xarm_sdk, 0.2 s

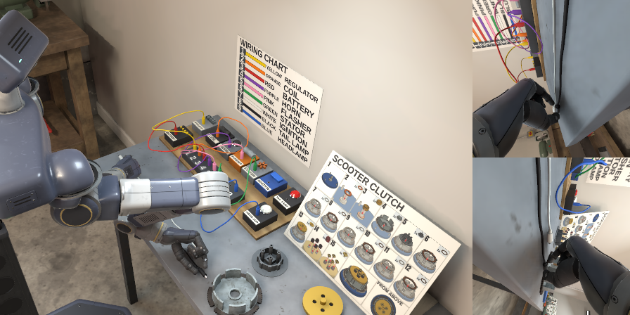R 347 -285 18, 4 -84 -55, 100 2 4, 8, tips 16 30 124, 15 63 125, 7 44 74, -10 40 66, -22 39 59. L 340 196 19, 1 84 -54, -100 -1 -4, 8, tips 15 -31 124, 15 -63 126, 6 -43 74, -10 -40 66, -21 -39 59. Base. Camera -93 -1022 1114, 46 62 -63, 82 -57 4
right.set_servo_cartesian([347.0, -285.4, 18.3, 175.7, 56.8, 87.3])
right.set_gripper_position(69)
right.move_thumb(15.5, 30.5, 124.4)
right.move_index(15.5, 63.0, 125.4)
right.move_middle(6.6, 43.6, 73.6)
right.move_ring(-10.0, 40.1, 65.8)
right.move_little(-21.5, 38.8, 59.3)
left.set_servo_cartesian([339.9, 196.0, 18.7, -175.3, 56.9, -85.3])
left.set_gripper_position(68)
left.move_thumb(15.0, -30.7, 124.4)
left.move_index(15.4, -63.3, 125.7)
left.move_middle(6.1, -43.4, 74.2)
left.move_ring(-9.6, -40.2, 65.6)
left.move_little(-21.5, -39.2, 59.1)
base.move(0.0, 0.0, 0.0)

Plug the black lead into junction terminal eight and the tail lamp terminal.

right.set_servo_cartesian([346.8, -285.2, 7.7, 175.7, 56.9, 87.4])
right.set_gripper_position(68)
right.move_thumb(15.6, 30.6, 124.3)
right.move_index(15.4, 63.2, 125.2)
right.move_middle(6.6, 43.5, 73.1)
right.move_ring(-10.0, 40.1, 65.6)
right.move_little(-21.3, 38.8, 59.3)
left.set_servo_cartesian([340.0, 196.6, 6.7, -175.3, 56.9, -85.3])
left.move_thumb(14.3, -31.2, 124.4)
left.move_index(14.9, -63.3, 125.4)
left.move_middle(6.0, -43.5, 74.3)
left.move_little(-21.3, -39.2, 59.2)
